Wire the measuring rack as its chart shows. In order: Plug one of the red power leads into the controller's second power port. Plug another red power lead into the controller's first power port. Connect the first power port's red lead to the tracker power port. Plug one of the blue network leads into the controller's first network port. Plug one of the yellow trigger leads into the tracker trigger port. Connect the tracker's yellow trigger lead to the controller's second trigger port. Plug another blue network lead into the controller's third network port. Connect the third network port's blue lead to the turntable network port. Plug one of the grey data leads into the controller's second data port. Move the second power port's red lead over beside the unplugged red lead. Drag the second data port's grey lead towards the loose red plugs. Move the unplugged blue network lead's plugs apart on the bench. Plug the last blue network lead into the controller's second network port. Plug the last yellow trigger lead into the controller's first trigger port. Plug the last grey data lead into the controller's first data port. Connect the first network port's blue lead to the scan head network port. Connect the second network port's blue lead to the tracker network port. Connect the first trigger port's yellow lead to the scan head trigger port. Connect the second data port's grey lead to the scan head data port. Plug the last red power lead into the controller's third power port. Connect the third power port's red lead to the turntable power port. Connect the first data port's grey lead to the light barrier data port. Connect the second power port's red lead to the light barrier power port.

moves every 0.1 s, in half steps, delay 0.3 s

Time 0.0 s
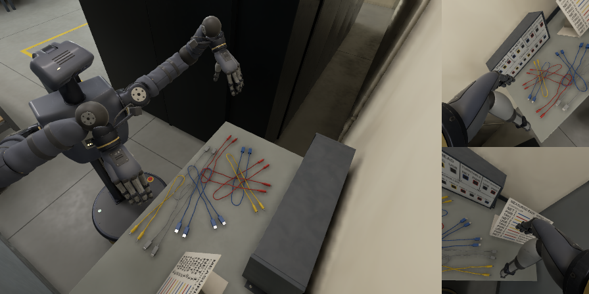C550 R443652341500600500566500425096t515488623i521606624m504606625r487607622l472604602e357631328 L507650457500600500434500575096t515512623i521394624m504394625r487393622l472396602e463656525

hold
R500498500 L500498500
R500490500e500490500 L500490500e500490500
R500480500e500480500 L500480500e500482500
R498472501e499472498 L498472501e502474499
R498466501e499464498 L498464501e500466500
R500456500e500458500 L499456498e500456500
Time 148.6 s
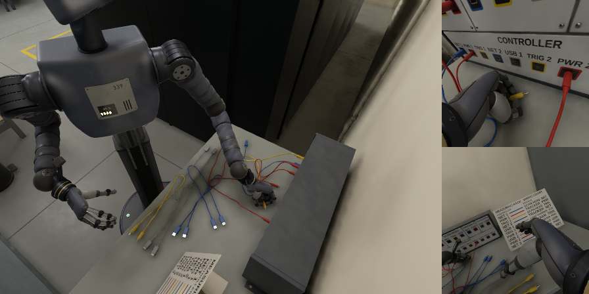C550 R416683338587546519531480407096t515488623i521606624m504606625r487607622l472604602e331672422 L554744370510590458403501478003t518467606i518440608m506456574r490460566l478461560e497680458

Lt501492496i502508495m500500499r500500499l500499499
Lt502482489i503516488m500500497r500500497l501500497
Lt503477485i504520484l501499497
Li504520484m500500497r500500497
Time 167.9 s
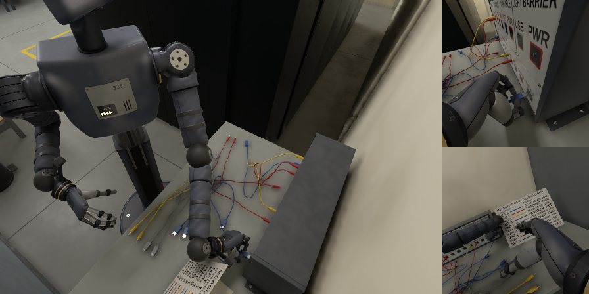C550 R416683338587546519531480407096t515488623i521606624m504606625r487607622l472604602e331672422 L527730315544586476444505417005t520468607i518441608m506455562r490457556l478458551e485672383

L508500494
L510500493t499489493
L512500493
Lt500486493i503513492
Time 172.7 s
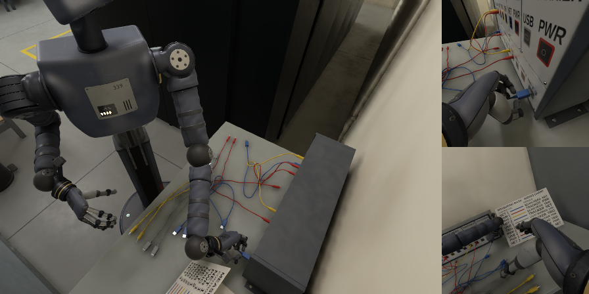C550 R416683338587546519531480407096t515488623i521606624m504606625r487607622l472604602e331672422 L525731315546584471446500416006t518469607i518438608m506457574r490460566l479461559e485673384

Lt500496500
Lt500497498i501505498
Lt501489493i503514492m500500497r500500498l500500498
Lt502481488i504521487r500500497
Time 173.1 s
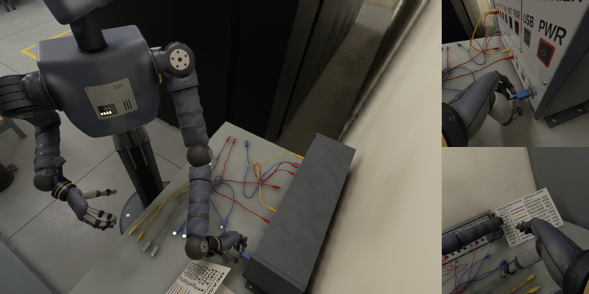C550 R416683338587546519531480407096t515488623i521606624m504606625r487607622l472604602e331672422 L525731315546584471446500416003t518467606i518440608m506457574r490460566l479461559e485673384

Lt503479487i504521486m500500497l501500497
Lt503478485i503522484m500500497r500500497
L505500496m500500497r500500497l501499498
L507500495t504476483i505523483m500500497l500500498
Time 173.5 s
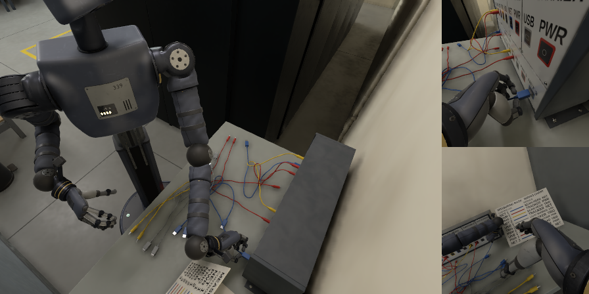C550 R416683338587546519531480407096t515488623i521606624m504606625r487607622l472604602e331672422 L525731315546584471446500416003t518466607i520441608m506456572r490460564l479460557e485673384

L510498493m500500497r500500497l500500498
L513498490m500500497l500500498
L517498488
L518498486m500500497r500499498l500499498
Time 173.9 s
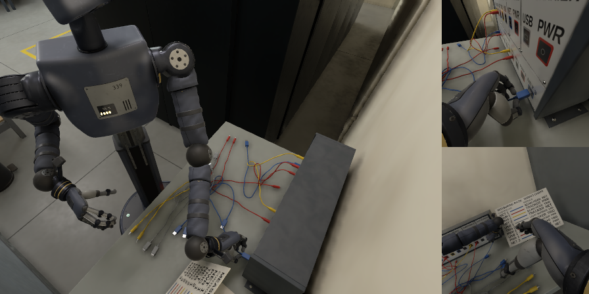C550 R416683338587546519531480407096t515488623i521606624m504606625r487607622l472604602e331672422 L525731315546584471446501416003t517466607i518441608m507456568r490460561l479460555e485673383

L521498487
L522496484
L524496481t505477484m500499498r500499499l500499499
L526498480
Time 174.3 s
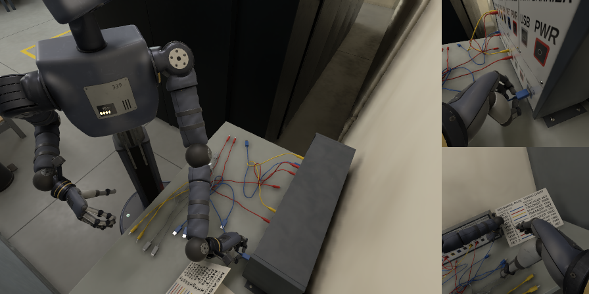C550 R416683338587546519531480407096t515488623i521606624m504606625r487607622l472604602e331672422 L526731314546584472447501415002t516466607i518440608m507456565r490460558l479459552e484672382

hold
Lr499499499
L520498485
hold
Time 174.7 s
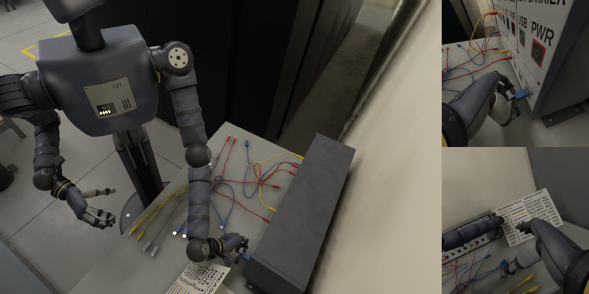C550 R416683339587546519531480407096t515488623i521606624m504606625r487607622l472604602e331672422 L526731313546584472447501415003t513466606i518439609m507455562r490459557l478458551e485671380

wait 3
L518498490
L517498493
L519500494
L519500494
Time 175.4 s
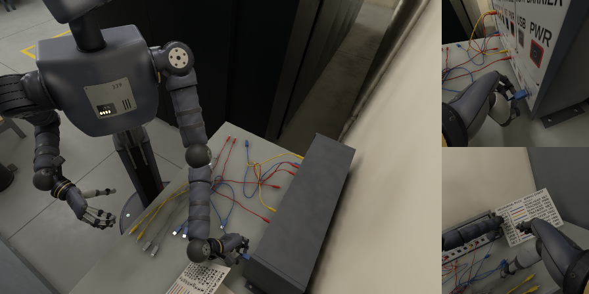C550 R416683339587546519531480407096t515488623i521606624m504606625r487607622l472604602e331672422 L527731313546584472447501415003t513466606i518439609m507455562r490458556l478458551e485670380

L518500492
L518500492
L520500491
hold
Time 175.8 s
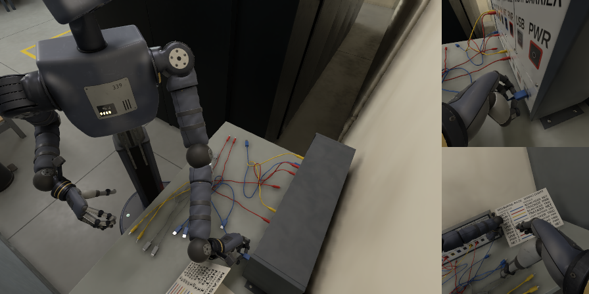C550 R416683338587546519531480407096t515488623i521606624m504606625r487607622l472604602e331672422 L528731313546584471446500416003t513466606i518440609m507455562r490458556l478458551e485671381

L519500490
hold
hold
L506500498t504488493i502514492
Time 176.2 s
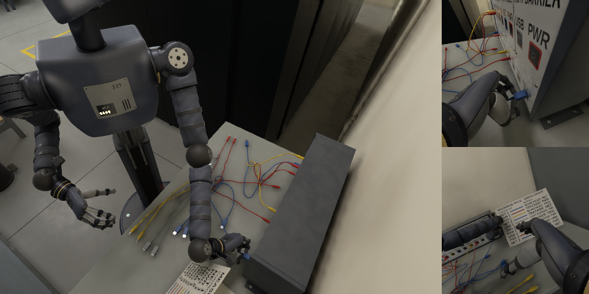C550 R416683339587546519531480407096t515488623i521606624m504606625r487607622l472604602e331672422 L528730313546584471446501416003t513465606i518440609m507455562r490458556l478458551e485671381

L494500507500500500500t501500500i500501500
L492500508t500501500i500499500
L493500505t499503501i500497500
Lt499504500i500496500
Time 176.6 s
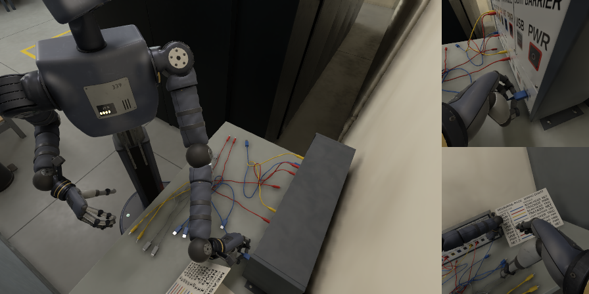C550 R416683339587546519531480407096t515488623i521606624m504606625r487607622l472604602e331672422 L528730313546584471446500416003t512465606i518439609m507455562r490458556l478458551e485671381

Lt500507500i499492499m500501503r500501502l500501501
Lt503506500i500494499m500501507r501503503l500500503
Lt504504500i500497499m500501509r500501506l500501504
L501498502l501503504
